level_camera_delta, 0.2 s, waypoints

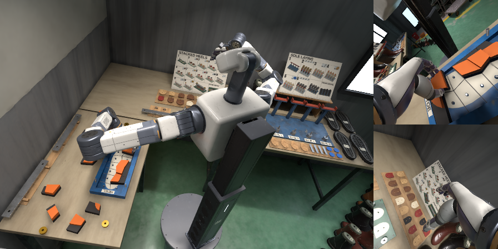R 313 689 1349, 0 100 0, -50 0 86, 96, tips 15 -12 123, 21 106 124, 4 106 125, -13 107 122, -28 104 102. L -160 1001 825, 7 100 -3, -98 7 19, 42, tips 15 -17 125, 24 -77 125, 6 -73 125, -10 -43 56, -22 -41 51. Camera 1066, 11 68 73, 99 -16 0

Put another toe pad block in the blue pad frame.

R500500500 L500504500500500500485t501482497i499509499m500509497r500500500l500500500
